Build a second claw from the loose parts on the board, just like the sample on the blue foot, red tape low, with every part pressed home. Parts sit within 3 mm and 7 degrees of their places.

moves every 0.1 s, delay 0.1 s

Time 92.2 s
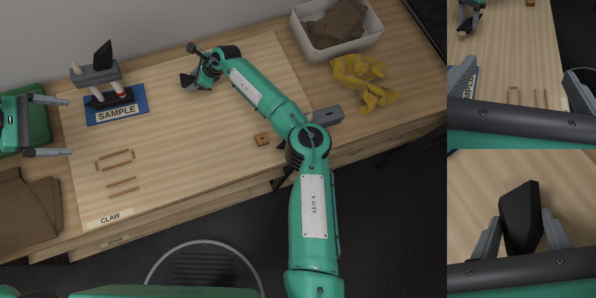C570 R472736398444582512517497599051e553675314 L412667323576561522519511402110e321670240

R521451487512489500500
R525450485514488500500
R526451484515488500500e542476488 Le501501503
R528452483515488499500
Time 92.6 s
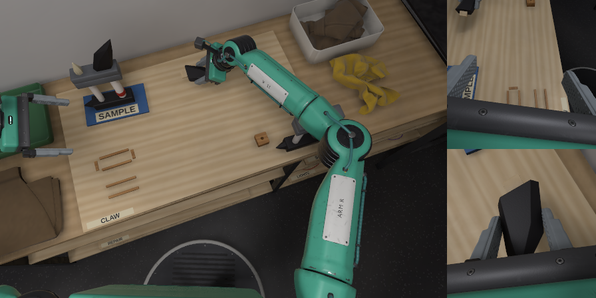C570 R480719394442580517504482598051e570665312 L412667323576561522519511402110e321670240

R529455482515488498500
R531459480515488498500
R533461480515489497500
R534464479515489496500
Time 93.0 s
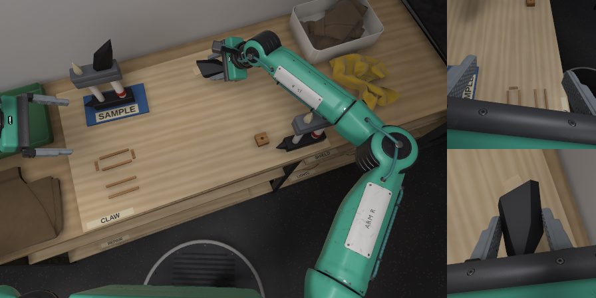C570 R493698386440576526485458590051e589656305 L412667323576561522519511402110e321669240

R535467478516489496500
R536471477516489496500
R538473476516490495500
R538476475515490495500e533493468
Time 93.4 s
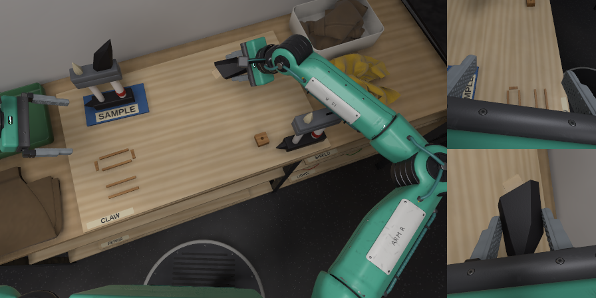C570 R506686378440573533471442576051e605652294 L412667323576561522519511402110e321669240

R539479474515490494500e533495465
R540481473515491493500
R542483472515491493500
R543487471515491493500
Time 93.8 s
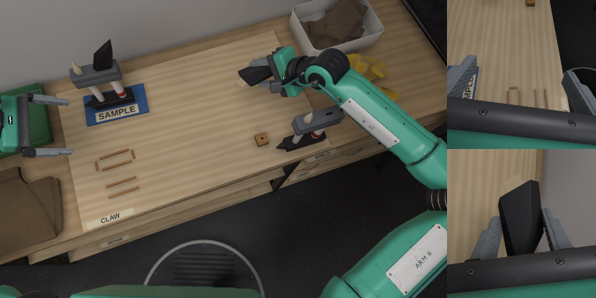C570 R523677368441569541457430556051e620650279 L412667323576561522519511402110e321670240

R544490471515491492500
R545493470515492491500
R546494469515492491500
R546494469515492491500
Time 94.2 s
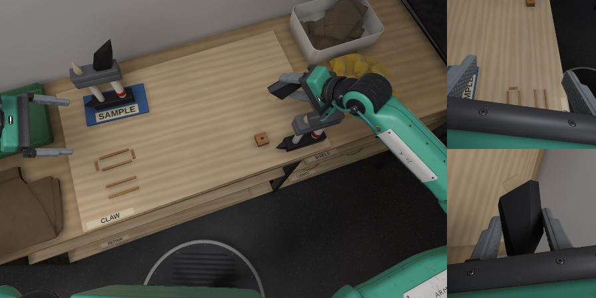C570 R544672355443565550441425530051e633653260 L412667323576561522519511402110e321670240

R545494469514492490500
R545495470514493490500
R544495470514493489500
R542496473514493489500
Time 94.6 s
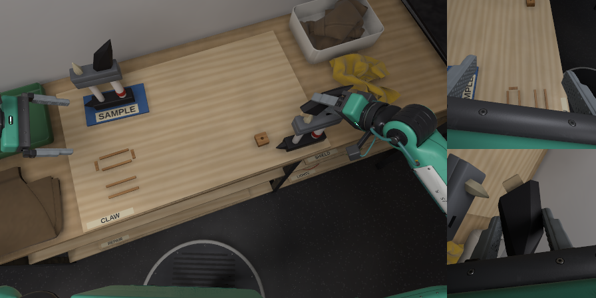C570 R564670342446561558429430507051e641657237 L412667323576561522519511402110e321670241

R537499477514493488500
R529504486514494488500
R519510495513494488500
R509517506513494487500
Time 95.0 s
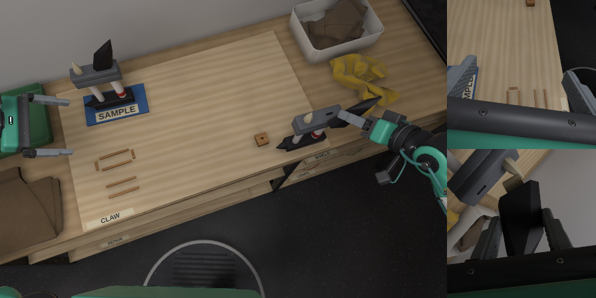C570 R578671335450557565418444486051e643658217 L412667323576561522519511402110e321670241

R500521514512495487500
R494520516510496489500
R492516514507497492500
R495508508504499496500
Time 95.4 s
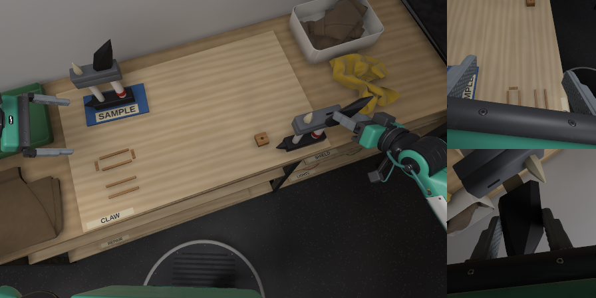C570 R578679341454554570412462472051e643659218 L412667324576561522519511402110e321670241

hold
hold
hold
hold
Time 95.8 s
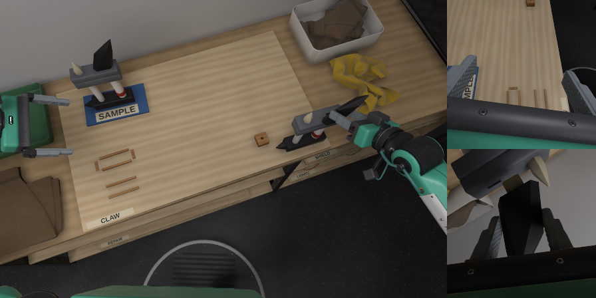C570 R577681342455554572411464471051e643659220 L412667323576561522519511402110e321670241

hold
R499500500
hold
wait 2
R503500507
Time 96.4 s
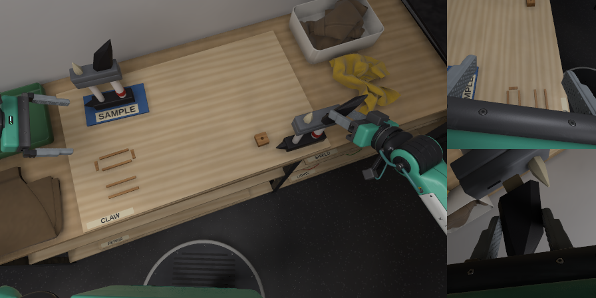C570 R577681342455554571411464471051e643659220 L412667323576561522519511402110e321670241

R506500515501499499500
R508502519
R507504517500500499500
R505506511
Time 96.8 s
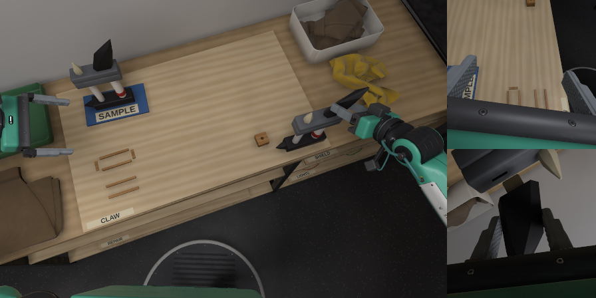C570 R579682349455554571411465470051e643659224 L412667324576561522519511402110e321670241

R503507506
hold
hold
hold
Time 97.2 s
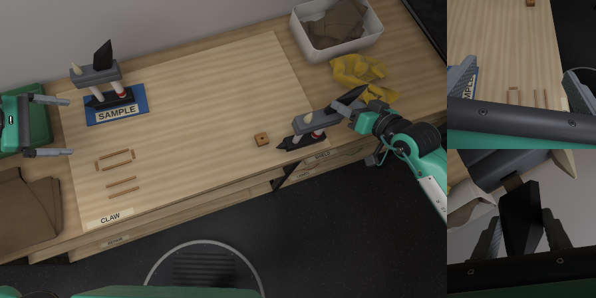C570 R580684351456554571411466471051e642660227 L412667323576561522519511402110e321670241

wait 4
R500500498
R500502498
R499504499
R499505499
R500505499
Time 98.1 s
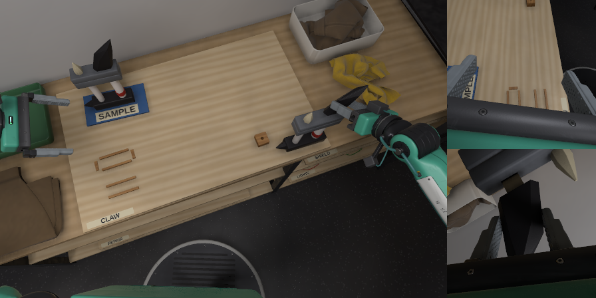C570 R580685351456554571411466471051e642660227 L412667323576561522519511402110e321670241

R500504499
R500504499
R500504499
R500504499
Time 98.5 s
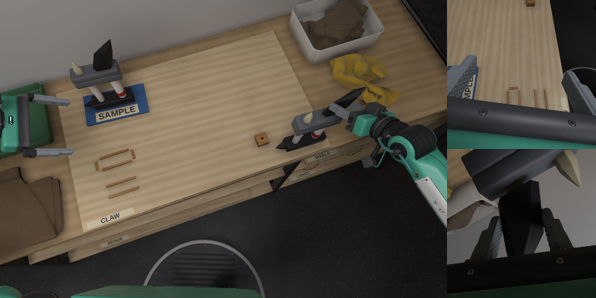C570 R580688351456554571411466471051e642660227 L412667323576561522519511402110e321670241

R500504499
R500504499
R500504499
hold
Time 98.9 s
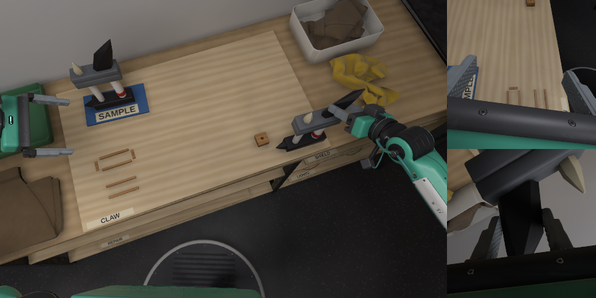C570 R580690351456554571411466471051e642660227 L412667323576561522519511402110e321670241

R500501499
hold
hold
R499500499500500500519
hold
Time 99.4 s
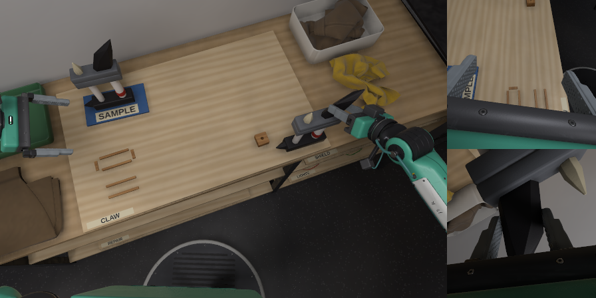C570 R580690351456554571411465471051e642660227 L412667323576561522519511402110e321670241

R500499499
R500497499
hold
hold
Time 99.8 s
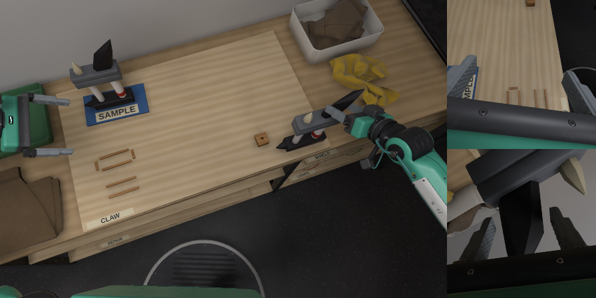C570 R580690351456554571411465471070e642660227 L412667323576561522519511402110e321670241

hold
R504494492
R508488485
R512483478
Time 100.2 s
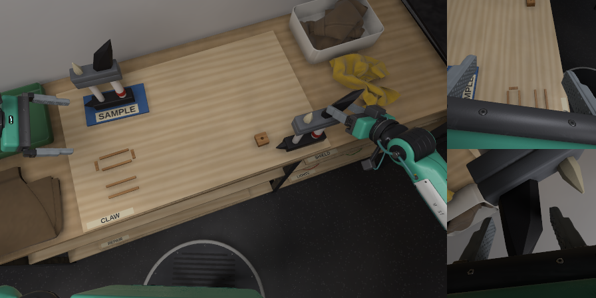C570 R581689350455554571411465471070e642660226 L412667324576561522519511402110e321670241

R514479475
R516471472
R517464471500500499500e499501472
R517462469e498504472 Le502505503
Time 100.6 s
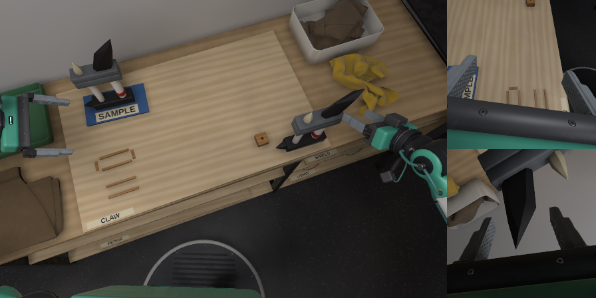C570 R588678339456554572411466471070e643659214 L412667323576561522519511402110e321670241

R517465470500500500500e497506475
R514472475e498506481 Le500497500
R510483482e498509489
R504491491e499507496
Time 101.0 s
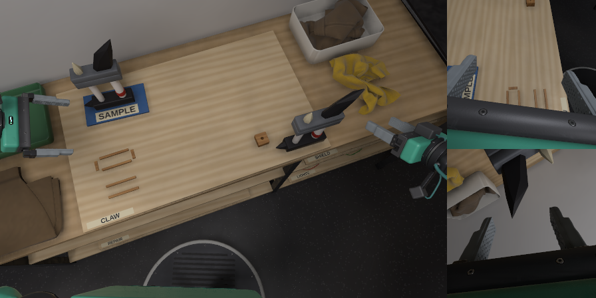C570 R594665328456554572411466471070e642661203 L412667323576561522519511402110e321670241

Re500504500
hold
R500499499
hold
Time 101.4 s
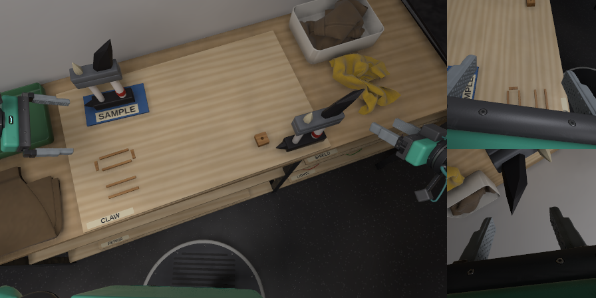C570 R595664327456554571411466471070e642663202 L412667323576561522519511402110e321670241

hold
hold
hold
hold
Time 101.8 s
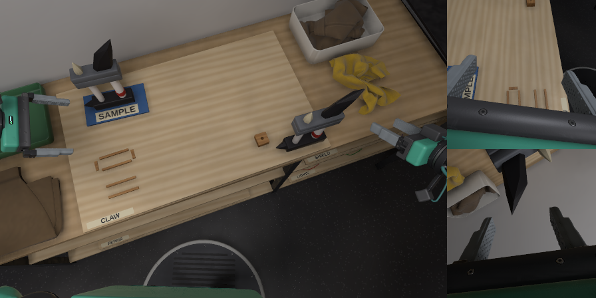C570 R595664327456554571411466471070e642663202 L412667323576561522519511402110e321670241

hold
hold
hold
hold
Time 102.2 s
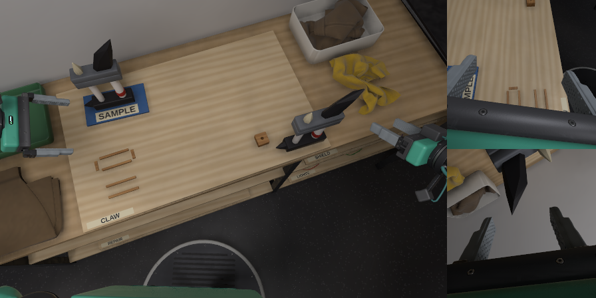C570 R595664327456554571411466471070e642663202 L412667323576561522519511402110e321670241

done
